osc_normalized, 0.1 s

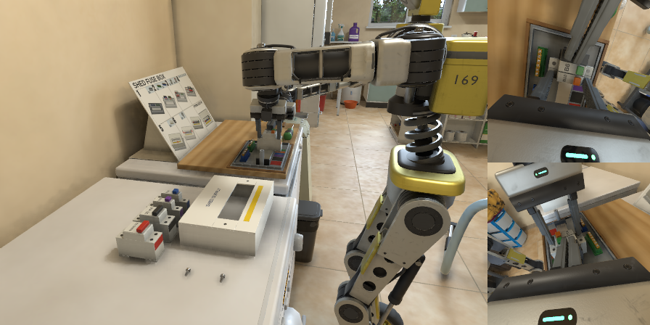R 440 -92 951, 3 93 -36, 100 -3 1, 3. L 430 -44 934, 4 -25 -97, -99 -16 0, 56. Base. Camera 100 948 1277, 36 -85 -39, -92 -39 -1

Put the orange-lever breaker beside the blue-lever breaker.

[0.000, 0.000, 0.000, 0.000, 0.000, 0.000, 0.89, 0.000, 0.000, -0.003, -0.001, -0.002, -0.014, 0.71, 0.000, 0.000, 0.000]
